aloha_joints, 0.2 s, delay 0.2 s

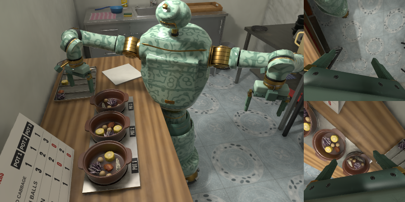R joints 147 74 -117 114 -117 125 6, 421 -382 242, 0 0 -100, -19 -98 0, 110. L joints 134 82 -99 113 159 -141 88, 400 421 253, 0 0 -100, 0 100 0, 110. Torso joints 245. Base. Camera 1152 184 794, -77 -23 -60, -28 96 -1
[2.343, 1.423, -1.724, 1.972, 2.769, -2.461, 1.541, 1.00, 2.560, 1.293, -2.047, 1.984, -2.038, 2.176, 0.101, 1.00, 0.245, 0.000, 0.000, 0.000]

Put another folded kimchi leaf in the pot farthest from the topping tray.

done
